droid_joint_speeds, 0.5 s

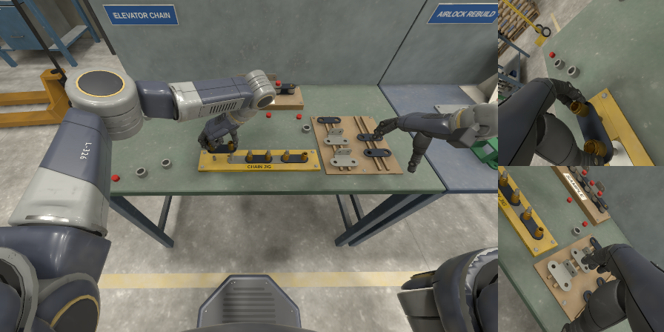R joints 85 68 -60 104 83 -87 -14, 432 -369 1042, 0 0 -100, 90 43 0, 96, tips 15 -12 123, 21 106 124, 4 106 125, -13 107 122, -28 104 102. L joints 1 93 -106 59 81 -109 146, 540 89 947, -1 0 -100, 0 -100 0, 75, tips 16 -1 125, 25 -91 125, 5 -90 125, -10 -43 56, -22 -42 51. Torso joints 582. Base. Head 0 54. Camera 107 -2 1433, 58 0 -81, 0 -100 0

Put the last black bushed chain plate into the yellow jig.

[0.00, 0.00, 0.00, 0.00, 0.00, 0.00, 0.00, 0.00, 0.000, 0.000, 0.000, 0.000, 0.000, 0.000, 0.000, 0.000, 0.000, 0.000, 0.000, 0.000, 0.000, 0.000, 0.000, 0.01, -0.01, 0.00, 0.02, -0.01, 0.01, -0.03, 0.38, 0.000, 0.000, 0.000, -0.002, 0.000, 0.000, 0.000, 0.000, 0.000, 0.000, 0.000, 0.000, 0.000, 0.000, 0.000, 0.000, 0.000, 0.000, 0.000, 0.00, 0.00]
